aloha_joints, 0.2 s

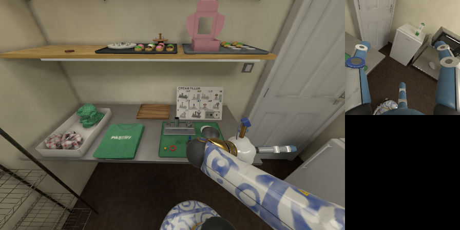R joints -29 -37 -9 146 -73 98 -146, 235 -201 380, 12 -94 -31, -98 -8 -16, 142, tips 0 -82 147, 71 41 147, -71 41 147. Torso joints 522. Base. Camera 26 137 721, 79 -13 -60, -16 -99 0
[-0.505, -0.639, -0.155, 2.552, -1.272, 1.714, -2.554, 1.00, 0.000, -0.082, 0.147, 0.071, 0.041, 0.147, -0.071, 0.041, 0.147, 0.522, 0.000, 0.000, 0.000]

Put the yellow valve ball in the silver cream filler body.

[-0.504, -0.639, -0.155, 2.553, -1.273, 1.714, -2.554, 1.00, 0.000, -0.082, 0.147, 0.071, 0.041, 0.147, -0.071, 0.041, 0.147, 0.522, 0.043, -0.012, 0.000]
